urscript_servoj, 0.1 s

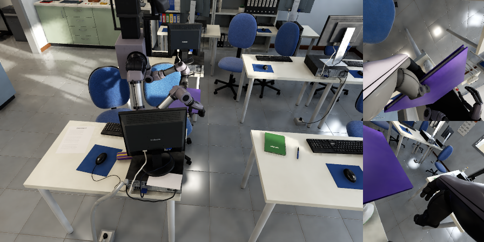R joints -1 30 137 38 -90 3, 417 -291 1026, 0 1 -100, 91 42 0, 47, tips 15 16 124, 23 78 125, 5 78 125, -14 78 122, -35 79 110. L joints -3 9 119 75 -102 114, 367 73 993, -8 -98 16, 2 16 99, 6, tips 15 -35 124, 21 -56 126, 5 -56 125, -11 -54 121, -29 -50 109. Torso joints 525. Base. Camera 266 -1504 1979, 4 77 -64, 100 -3 2
servoj([-0.0248, 0.5317, 2.3842, 0.6679, -1.5779, 0.0441]) # right
rq_move(131) # right
set_thumb([0.015, 0.016, 0.124]) # right
set_index([0.023, 0.078, 0.125]) # right
set_middle([0.005, 0.078, 0.125]) # right
set_ring([-0.014, 0.078, 0.122]) # right
set_little([-0.035, 0.079, 0.110]) # right
servoj([-0.0452, 0.1557, 2.0845, 1.3012, -1.7834, 1.9875]) # left
rq_move(239) # left
set_thumb([0.015, -0.035, 0.124]) # left
set_index([0.021, -0.056, 0.126]) # left
set_middle([0.005, -0.056, 0.125]) # left
set_ring([-0.011, -0.054, 0.121]) # left
set_little([-0.029, -0.050, 0.109]) # left
set_torso([0.525])
set_base([0.000, 0.000, 0.0000])

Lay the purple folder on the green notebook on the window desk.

servoj([-0.0269, 0.5300, 2.3861, 0.6663, -1.5791, 0.0440]) # right
set_thumb([0.015, 0.015, 0.124]) # right
set_little([-0.034, 0.078, 0.110]) # right
servoj([-0.0485, 0.1605, 2.0842, 1.3106, -1.7773, 1.9865]) # left
rq_move(255) # left
set_thumb([0.020, -0.075, 0.103]) # left
set_index([0.019, -0.034, 0.115]) # left
set_middle([0.005, -0.047, 0.121]) # left
set_ring([-0.012, -0.050, 0.120]) # left
set_little([-0.029, -0.049, 0.108]) # left
set_base([0.064, 0.011, -0.0139])
